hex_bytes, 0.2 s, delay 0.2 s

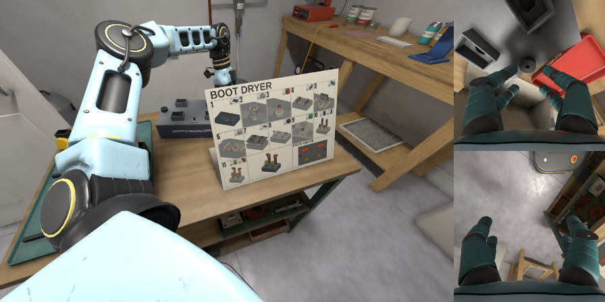R 413 289 -10, 0 100 0, -74 0 67, 112, tips 19 -66 131, 19 66 131, -19 66 131, -19 -66 131. L 12 359 574, 21 97 -15, 58 0 82, 36, tips 19 27 131, 19 -26 131, -19 -26 131, -19 25 131. Base. Head 42 48. Camera 472, 0 75 67, 100 0 0

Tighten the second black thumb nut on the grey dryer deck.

80080080080080080000080080080080080080080080080080080080080C8227FC78F81462EACA800800800800800800800800800800800800800800800800800
